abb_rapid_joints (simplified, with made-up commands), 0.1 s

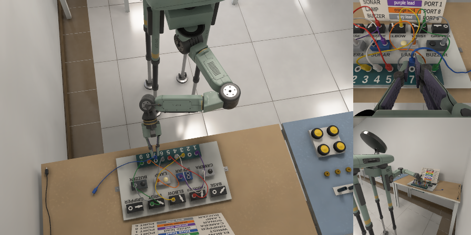R joints -20 94 94 126 134 95 -102, 695 -272 107, 73 -3 -68, -5 -100 0, 13. Torso joints 605. Base. Camera 1127 -355 1533, -38 15 -92, 24 97 6
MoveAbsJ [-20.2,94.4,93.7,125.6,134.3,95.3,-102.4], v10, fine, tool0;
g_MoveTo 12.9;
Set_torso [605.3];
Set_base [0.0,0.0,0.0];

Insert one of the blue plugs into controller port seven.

MoveAbsJ [-20.2,92.6,96.5,125.6,137.4,94.2,-103.8], v200, fine, tool0;
g_MoveTo 0.2;
Set_base [0.1,-0.1,0.0];
